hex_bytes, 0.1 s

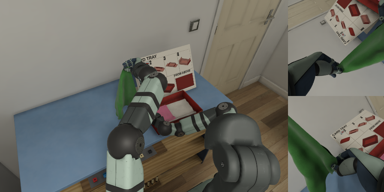R -42 734 669, -95 4 29, 29 0 96, 0, tips 12 39 102, 17 47 105, 3 44 104, -11 41 102. L -76 511 678, -80 42 42, -47 -1 -88, 0, tips 13 -37 105, 19 -45 106, 4 -41 106, -11 -39 102. Base. Camera 911, 0 71 71, 100 0 0

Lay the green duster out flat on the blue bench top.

80E7F47F38467817DEFFF8008008008008008008008008008008008007ED82084C7CF85F7C4FFF800800800800800800800800800800800800800800800
